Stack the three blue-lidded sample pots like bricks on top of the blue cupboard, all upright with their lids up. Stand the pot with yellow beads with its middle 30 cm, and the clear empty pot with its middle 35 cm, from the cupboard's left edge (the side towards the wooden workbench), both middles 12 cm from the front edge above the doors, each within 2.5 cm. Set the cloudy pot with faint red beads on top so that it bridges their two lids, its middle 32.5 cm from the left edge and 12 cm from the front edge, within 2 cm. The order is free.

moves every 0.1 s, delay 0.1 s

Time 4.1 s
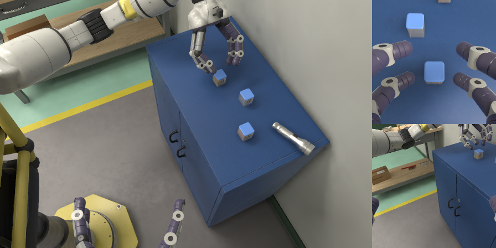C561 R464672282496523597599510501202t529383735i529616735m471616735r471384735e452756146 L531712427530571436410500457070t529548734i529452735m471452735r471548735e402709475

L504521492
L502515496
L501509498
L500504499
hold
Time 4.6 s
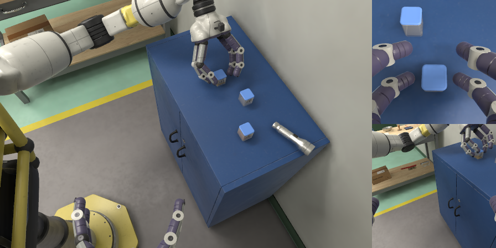C561 R464672282496523597599510501202t529383735i529616735m471616735r471384735e452756146 L533720424530571436410500457070t529548734i529452735m471452735r471548735e401712474

hold
hold
Lt500489500i500512500m500512500r500488500
hold
Lt500488500i500513500m500513500r500487500
Lt500498500i500501499m500501499r500499499
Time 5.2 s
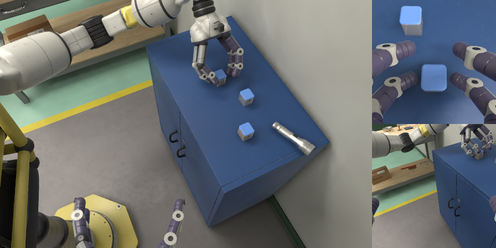C561 R464672282496523597599510501202t529383735i529616735m471616735r471384735e452756146 L533721424530571436410500457050t529538734i529462735m471462735r471538735e401712474

Lt500494498i500509497m500509497r500491497
Lt500496500i500505500m500505500r500495500
Li500503501m500503501r500497501
Lt500498501i500502501m500497501r500503501
Lt500498499i500505498m500506498r500494498
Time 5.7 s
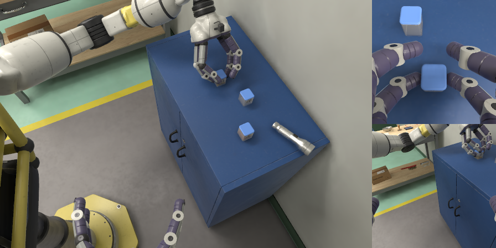C561 R464672282496523597599510501202t529383735i529616735m471616735r471384735e452756146 L533720424530571436410500457037t529531734i529469734m471467735r471533735e401712474

Lt500490496i500516494m500518494r500482494
Lt500483494i500525491m500529490r500471490
hold
Lt500494498i500509497m500524492r500476492
Lt500514506i500479508m500502501r500498501
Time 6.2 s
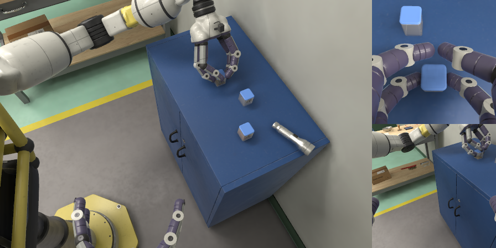C561 R464672282496523597599510501202t529383735i529616735m471616735r471384735e452756146 L533721424530571436410500457000t529516729i529492726m471469734r471531734e401712474

L500498500t500514506
L500494500
L498487500m500504500r500496500
L495478499m500505499r500495499
L485475498m500506499r500494499
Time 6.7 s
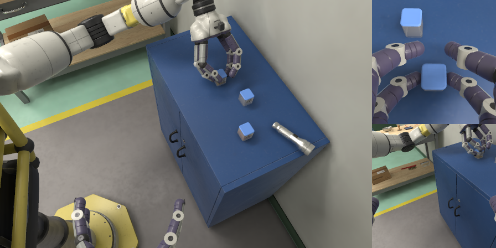C561 R464672282496523597599510501202t529383735i529616735m471616735r471384735e452756146 L532717424530571436410500457032t529529735i529471734m471468736r471532736e402710475

L471479495e480496514
L461489494m500507498r500493498e469502518
L460498494e468507516
L468508495498502500500r500492497e471509512
L479515496m500508497e479509507
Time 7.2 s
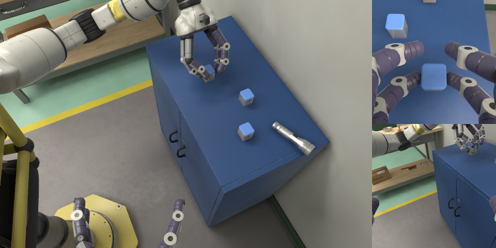C561 R464672282496523597599510501202t529383735i529616735m471616735r471384735e452756146 L516710421532571438410501456032t529529735i529471734m471468736r471532736e387712483

L489516499r500492497e488507503
L495513499m500509497r500492497e495506500
L499507500m500509497r500491497e500503499
Lm500510497e502501499
Lr500490497
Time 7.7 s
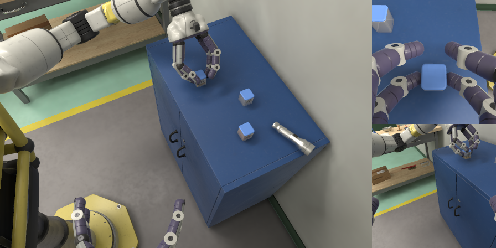C561 R464672282496523597599510501202t529383735i529616735m471616735r471384735e452756146 L512716420531570436410500457032t529529735i529471734m471469735r471531735e383714483

Lm500510497
Lm500511497r500489497
L500502500
L500506501501500500500m500512496r500488497
L500508501
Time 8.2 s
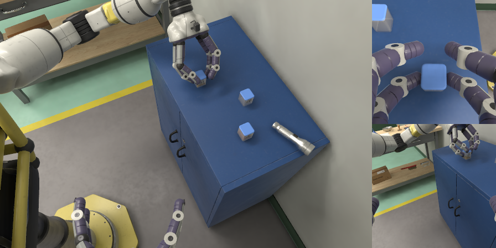C561 R464672282496523597599510501202t529383735i529616735m471616735r471384735e452756146 L512717420530571436409500458032t529529735i529471734m471469735r471531735e383714483

L500509500
L500508500m500512496r500487496
L500506500500499501500m500513496
Lr500486496
Lr500486496
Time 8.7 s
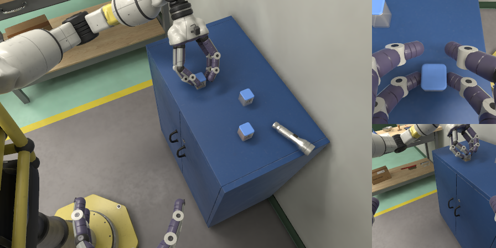C561 R464672282496523597599510501202t529383735i529616735m471616735r471384735e452756146 L512720420530571436410500457032t529529735i529471734m471469735r471531735e382715483

Lm500514496
Lr500485496
L500501500
Lt500512500i500488500m500501496r500498496
Lt500519500i500481500m500492497r500507497
Lm500489497r500510497
Lm500488499r500512499
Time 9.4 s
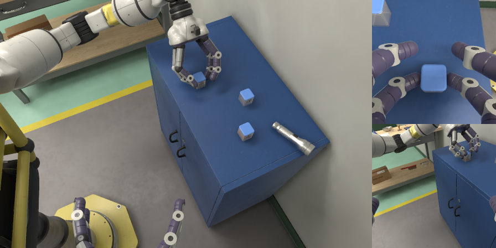C561 R464672282496523597599510501202t529383735i529616735m471616735r471384735e452756146 L512721420530571436410500457060t529544735i529458734m471465732r471534732e382715483

Lm500490502r500511502
Lm500493503
Lr500504502
hold
hold
L499494501
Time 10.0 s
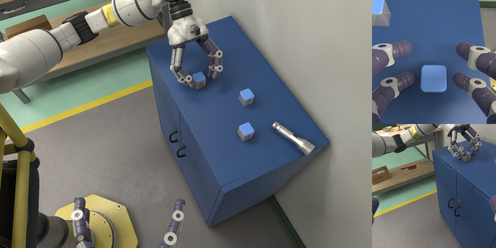C561 R464672282496523597599510501202t529383735i529616735m471616735r471384735e452756146 L512721420530571436410500457070t529548735i529452734m471452735r471547734e382716483

L500487502
L505476501
L513470499500501500500
L529473492
L544481485499501499500
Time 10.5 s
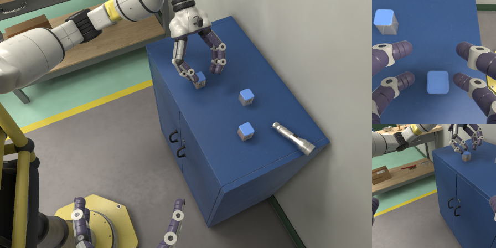C561 R464672282496523597599510502202t529383735i529616735m471616735r471384735e453756146 L517709420530571436409500458070t529548735i529452734m471452735r471547734e391710481

L552492480
L552498480
L551499480500499498500
L549500481
L542501483500498498500
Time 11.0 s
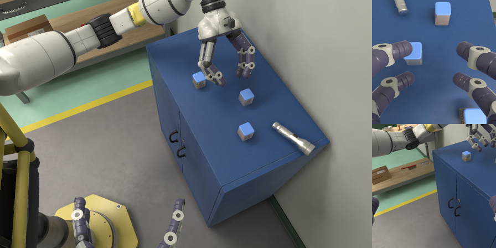C561 R464672282496523597599510502202t529383735i529616735m471616735r471384735e453756146 L544707410528569433408499460070t529548735i529452734m471452735r471547734e417705466

L533500487
L522500492
L514501495501498498500
L507501497
hold
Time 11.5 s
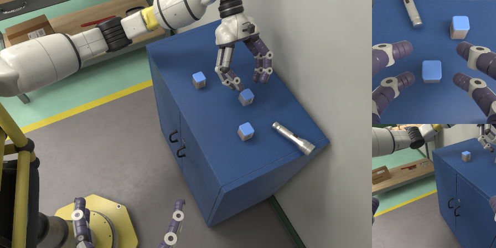C561 R465672282496523597599510501202t529383735i529616735m471616735r471384735e453756146 L554707406529569433409499460070t529548735i529452734m471452735r471547734e425702459

hold
hold
L502504498
L503509494
L506518490499499500500
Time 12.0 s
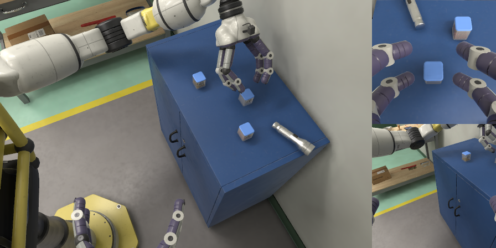C561 R464672282496523597599510501202t529383735i529616735m471616735r471384735e452756146 L555708405530569434409500459070t529548735i529452734m471452735r471547734e424703459

L507524488499498499500
L506525489e495514499
L503521492
L501514497500499500500
L501510499
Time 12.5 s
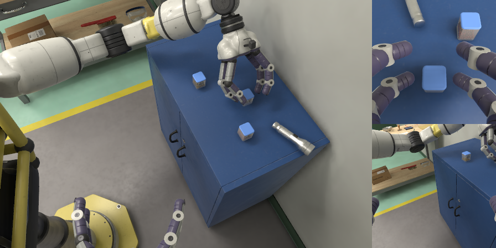C561 R464672282496523597599510501202t529383735i529616735m471616735r471384735e452756146 L558719400532568434410500457070t529548735i529452734m471452735r471547734e423709458

L501505500
hold
hold
hold
Lt500494500i500506500m500506500r500495500
Lt500488500i500512500m500512500r500489500
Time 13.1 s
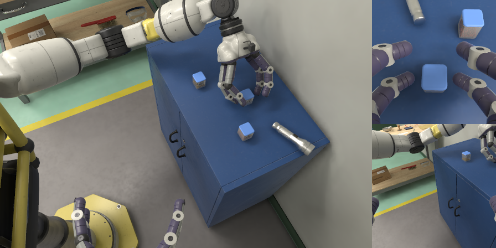C561 R464672282496523597599510501202t529383735i529616735m471616735r471384735e452756146 L558720400532568434410500457070t529548735i529452734m471452735r471547734e423710458

Lt500488500i500512500m500512500r500489500
Lt500488500i500512500m500512500r500489500
Lt500495500i500505500m500505500r500491500
Lt500495500i500505500m500505500r500496500
Lt500499500i500500501m500501500r500501500
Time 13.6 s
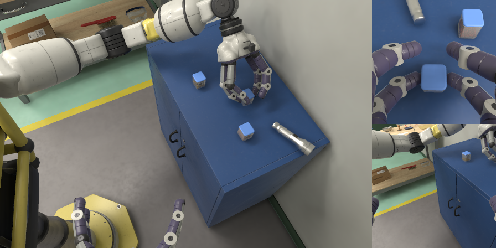C561 R464672282496523597599510501202t529383735i529616735m471616735r471384735e452756146 L558720400532568434410500457037t529531735i529468734m471467735r471532734e423710458

Lt500495498i500506498m500507498r500495498
Lt500491497i500513496m500514496r500487496
Lt500488496i500518494m500519494r500481494
Lm500518494
Lt500507503i500491504m500502501r500497501
L500499500
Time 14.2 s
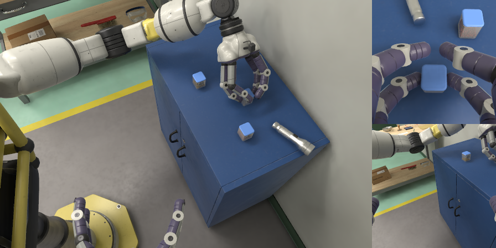C561 R464672282496523597599510501202t529383735i529616735m471616735r471384735e452756146 L558720400532568434410500457008t529519731i529485729m471469734r471531734e423710458

L500495500r500496501
L499489500i500496501m500504499
L492480501m500505499r500495499
L483474502m500506498r500494498
L468477505
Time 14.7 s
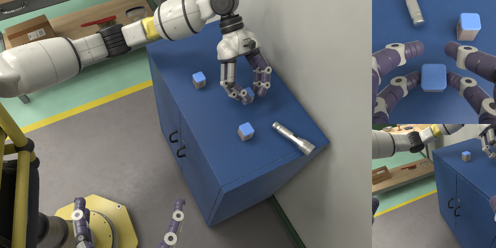C561 R465672282496523597599510501202t529383735i529616735m471616735r471384735e452756146 L556715400532568434410500456032t529529735i529471735m471468736r471532736e422708460

L456485506m500507498r500493498
L449494508m500507498
L447500508r500493498
L450504508m500508497r500492497e462510524
L454507508m500509497e464508521
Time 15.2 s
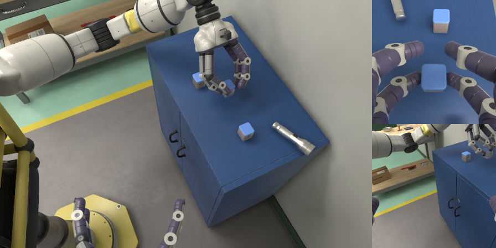C561 R464672282496523597599510501202t529383735i529616735m471616735r471384735e452756146 L532709403535568436411502455032t529529735i529471735m471468736r471531736e402714473

L464512507e471507515
L476515506m500509497r500491497
L488515504499503502500m500510497
L496511503r500490497
L500506502m500511497
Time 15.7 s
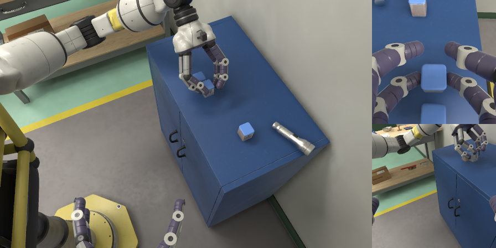C561 R464672282496523597599510501202t529383735i529616735m471616735r471384735e452756146 L518715406533568435410502456032t529529735i529471735m471469735r471531735e390717479

Lr500489497
L500500500
L500500499m500512496
Lr500488496
hold
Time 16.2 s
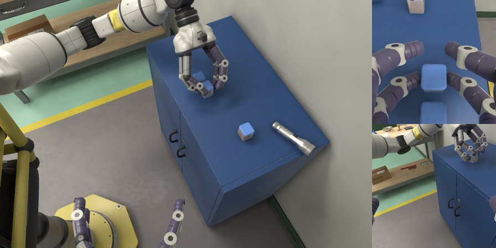C561 R464672282496523597599510501202t529383735i529616735m471616735r471384735e452756146 L519716407532568434410501457032t529529735i529471735m471469735r471531735e391717478

Lm500513496r500487496
L499502501
L498505504r500487496
L497508505m500514496r500486496
L498509505
L499509503499500501500
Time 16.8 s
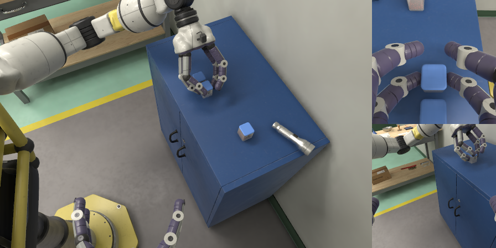C561 R464672282496523597599510501202t529383735i529616735m471616735r471384735e452756146 L518718408532568434410501457032t529529735i529471735m471469735r471531735e389718479

L499507502m500515496r500485496
L499504501r500485495
Lm500516495r500484495
L500501500501500500500
hold
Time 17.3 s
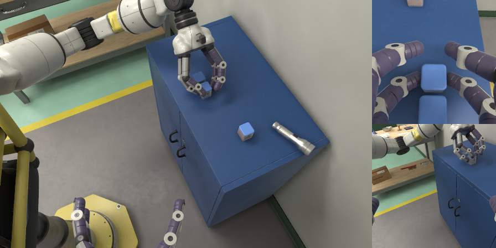C561 R464672282496523597599510501202t529383735i529616735m471616735r471384735e452756146 L517720409531568433410500457032t529529735i529471735m471469735r471531735e388719479

Lm500517495r500483495
hold
Lt500512500i500488500m500504496r500496496
Lt500519500i500481500m500495497r500505497
Lm500492497r500508497
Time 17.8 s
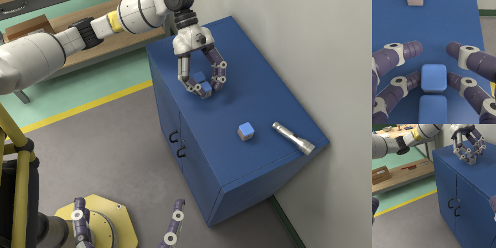C561 R464672282496523597599510501202t529383735i529616735m471616735r471384735e452756146 L517721409531568434410500457044t529536735i529465735m471468734r471532734e388719479

Lm500489499r500510499
Lm500489501r500511501
Lm500491503r500509503
hold
hold
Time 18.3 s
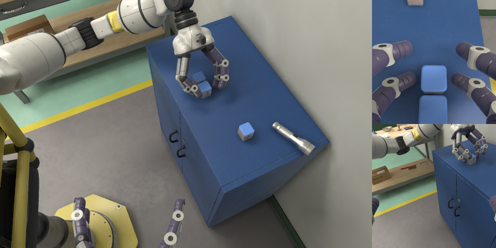C561 R464672282496523597599510501202t529383735i529616735m471616735r471384735e452756146 L517721409531568434410500457070t529548735i529452735m471454734r471546734e388719479

L500495501m500499500r500501500
L500488501
L502477499
L506470494
L517472482
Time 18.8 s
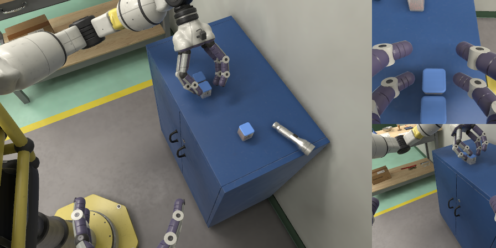C561 R464672282496523597599510501202t529383735i529616735m471616735r471384735e452756146 L518712408532568434410500457070t529548735i529452735m471452734r471548734e392715479

L526481468
L533491459
L534496457501500500500
L534499457
L534500458
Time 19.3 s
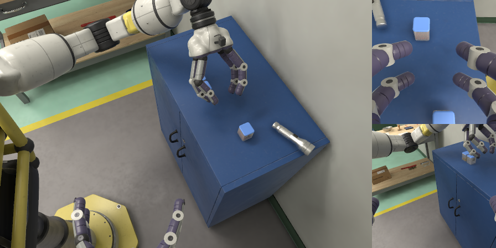C561 R464672282496523597599510502202t529383735i529616735m471616735r471384735e452756146 L532707391529569434409499458070t529548735i529452735m471452734r471548734e408712469

L532500459
L529500462
L525500468501498498500
L520501474
L514500484
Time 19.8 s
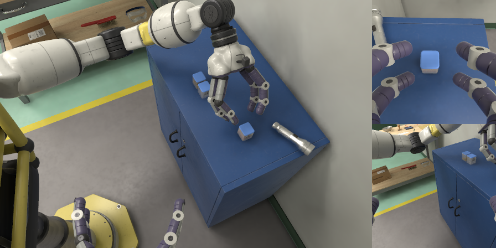C561 R464672282496523597599510501202t529383735i529616735m471616735r471384735e452756146 L547707372529570435409499458070t529548735i529452735m471452734r471548734e425709455

L508500491
L504501496
hold
hold
hold
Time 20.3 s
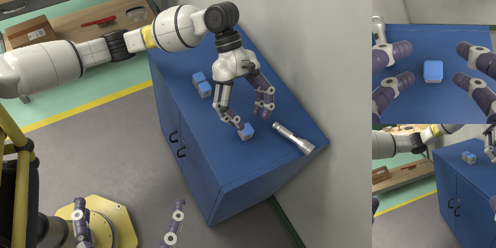C561 R464672282496523597599510501202t529383735i529616735m471616735r471384735e452756146 L551706368531569435410500457070t529548735i529452735m471452734r471548734e428709452

L501504497
L503509494
L506518489e501506496
L508523486
L506524488
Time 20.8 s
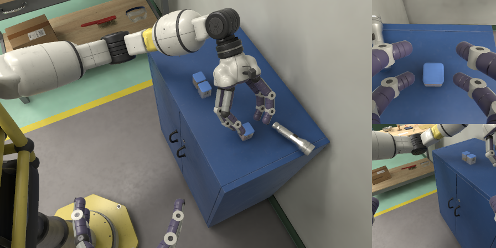C561 R464672282496523597599510501202t529383735i529616735m471616735r471384735e452756146 L553713364531569435410500457070t529548735i529452735m471452734r471548734e429712450

L504521492
L502516497
L501510498
L500504499
hold
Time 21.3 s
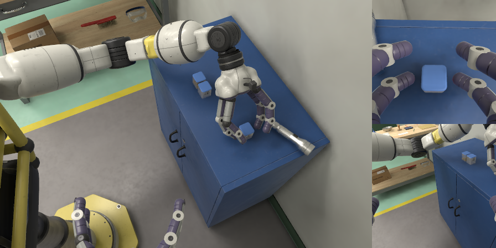C561 R464672282496523597599510501202t529383735i529616735m471616735r471384735e452756146 L554720362531569435410500457070t529548735i529452735m471452734r471548734e428716449

hold
Lt500494500i500506500m500506500r500494500
Lt500488500i500512500m500512500r500488500
Lt500488500i500512500m500512500r500488500
Lt500488500i500513500m500512500r500488500
Lt500497499i500504499m500504499r500496499
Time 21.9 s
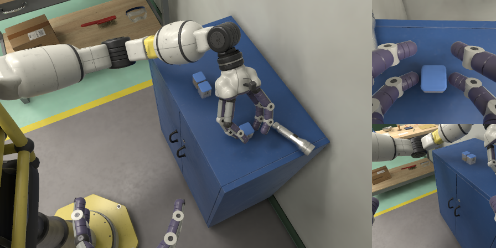C561 R464672282496523597599510501202t529383735i529616735m471616735r471384735e452756146 L554720362531569435410500457047t529536735i529463735m471463734r471536734e428716449

Lt500490497i500515496m500514496r500486496
Lt500497499i500504499m500503499r500497499
Lt500490497i500514496m500514496r500486496
Lt500486495i500520492m500526491r500474491
Lt500484494i500523491m500529490r500471490
